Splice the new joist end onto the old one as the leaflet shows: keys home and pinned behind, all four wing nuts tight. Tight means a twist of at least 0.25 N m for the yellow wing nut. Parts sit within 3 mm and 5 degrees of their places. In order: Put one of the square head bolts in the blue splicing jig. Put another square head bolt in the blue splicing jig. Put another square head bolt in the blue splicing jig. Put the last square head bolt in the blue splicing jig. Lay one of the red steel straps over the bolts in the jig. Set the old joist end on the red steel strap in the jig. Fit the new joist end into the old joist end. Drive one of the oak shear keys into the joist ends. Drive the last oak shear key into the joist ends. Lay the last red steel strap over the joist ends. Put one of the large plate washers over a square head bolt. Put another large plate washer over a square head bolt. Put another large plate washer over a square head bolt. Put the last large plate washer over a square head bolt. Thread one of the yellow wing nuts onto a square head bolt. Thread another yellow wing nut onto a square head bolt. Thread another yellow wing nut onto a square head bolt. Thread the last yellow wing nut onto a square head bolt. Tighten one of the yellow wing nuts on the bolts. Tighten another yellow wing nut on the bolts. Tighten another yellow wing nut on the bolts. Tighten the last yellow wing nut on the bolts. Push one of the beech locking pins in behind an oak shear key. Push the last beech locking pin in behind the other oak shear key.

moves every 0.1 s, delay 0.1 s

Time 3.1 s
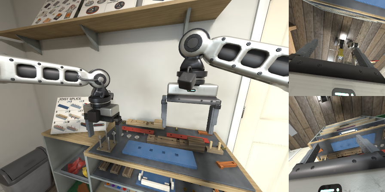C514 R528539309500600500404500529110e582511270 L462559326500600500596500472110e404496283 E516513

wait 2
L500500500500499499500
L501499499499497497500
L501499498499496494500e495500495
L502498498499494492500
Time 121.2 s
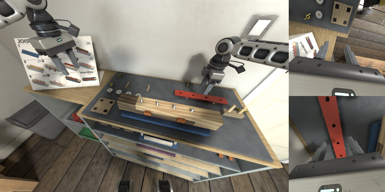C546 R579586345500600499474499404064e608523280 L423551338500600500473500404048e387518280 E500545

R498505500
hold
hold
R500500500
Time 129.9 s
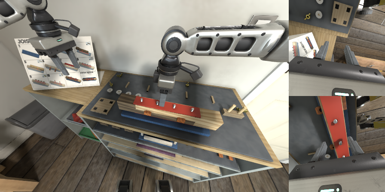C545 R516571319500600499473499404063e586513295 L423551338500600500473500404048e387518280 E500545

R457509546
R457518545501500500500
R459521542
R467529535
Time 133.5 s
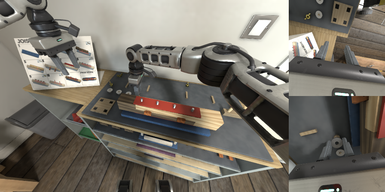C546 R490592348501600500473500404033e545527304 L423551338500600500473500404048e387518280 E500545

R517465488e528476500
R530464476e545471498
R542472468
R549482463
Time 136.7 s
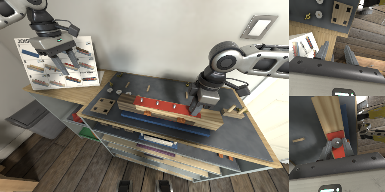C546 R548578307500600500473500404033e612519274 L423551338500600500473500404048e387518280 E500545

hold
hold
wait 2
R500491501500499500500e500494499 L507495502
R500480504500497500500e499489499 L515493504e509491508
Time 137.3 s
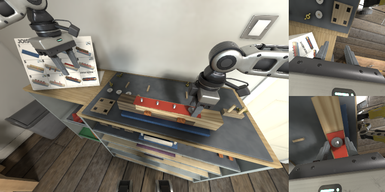C546 R548578307500600500473500404046e612519274 L423551338500600500473500404048e387518280 E500545

R504471513500491500500e498488500 L528505508e514491512
R510467525500484500492e497489501 L539521512e519499518
R515472538500474500500 L545533514
R518482547500466500500 L546537514
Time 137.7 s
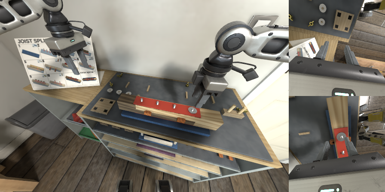C545 R550567312500600500486500401044e611514274 L434554342500600500473500404048e393516285 E500545

R519489553500462500500 L548537514
R519494554500462500500 L550536514
R518498551500464500500e482500518 L549536514
R517503545501468500500e482500517 L546537513
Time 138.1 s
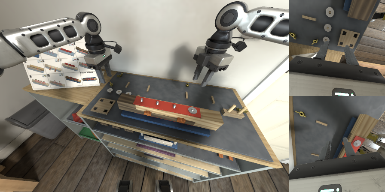C546 R558561334500600499538499407038e606514280 L455569347500600500473500404048e406522295 E500545

R512510529501479499500 L542536511
R506516514501489499500 L537534509e533513512
R502512505 L524528506
L509522503
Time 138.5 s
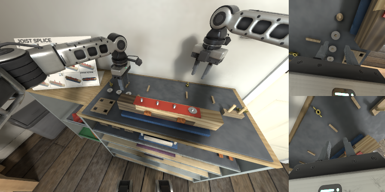C546 R563564347500600499566499425038e601515286 L473585352500600499473499404048e422529302 E500545

L501513502
hold
hold
hold
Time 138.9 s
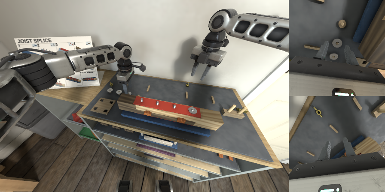C546 R564566347500600500566499425038e601516286 L476591353500600500473500404048e425532303 E500545

hold
L497508499
L495516499
L496519499
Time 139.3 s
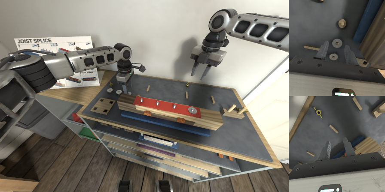C545 R564566347500600500566500425038e601516286 L475593353500600500473500404048e424532303 E500545

L498516500
L500509500
hold
L500500500
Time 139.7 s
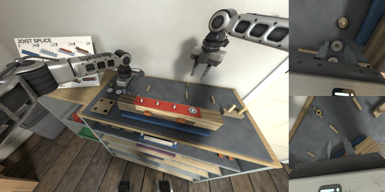C546 R564566347500600500566500425038e601516286 L475599353500600500473500404048e424536302 E500545

L500500500500500500460
L500500500500500500460
L500500500500500500461
hold
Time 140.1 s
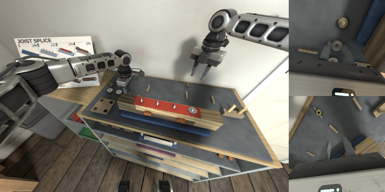C546 R564566347500600500566500425038e601516286 L475599353500600500473500404033e424536302 E500545

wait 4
L500494499
L499489499
L499486500
L499488501
L500493500
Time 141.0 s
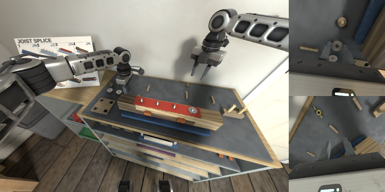C545 R564566347500600500566500425038e601516286 L474595352500600500473500404033e423534302 E500545

L500497500
hold
hold
L502489499
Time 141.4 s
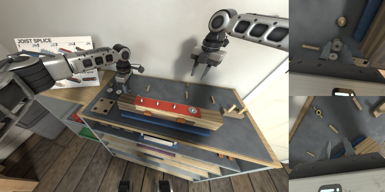C546 R564566347500600500566500425038e601516286 L474593353500600500473500404033e423533302 E500545

L505477497
L516467489e502482502
L528465478e508478502
L539470470
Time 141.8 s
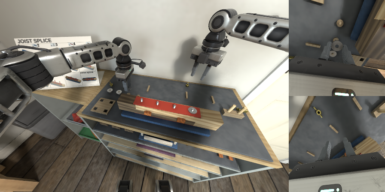C546 R564566347500600500566500425038e601516286 L477585350500600500473500404033e423529302 E500545

L546479465
L550483463
L552487462
L551486462
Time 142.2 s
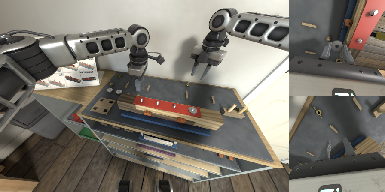C546 R564565347500600500566500425038e601516286 L496574336500600500473500404033e432523304 E500545

L548485463e536490501
L546485466e535487498
L544489468
L536500473
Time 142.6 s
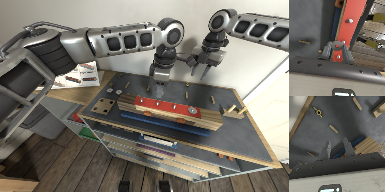C545 R564566347500600500566500425038e601516286 L517568320500600500473500404033e447519304 E500545

L526510479
L513517489
L505519497
L501513500
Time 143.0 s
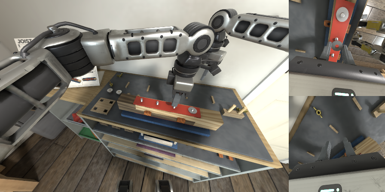C545 R564566347500600500566500425038e601516286 L528571311499600500473500404033e457520303 E500545

hold
hold
hold
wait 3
L502503501
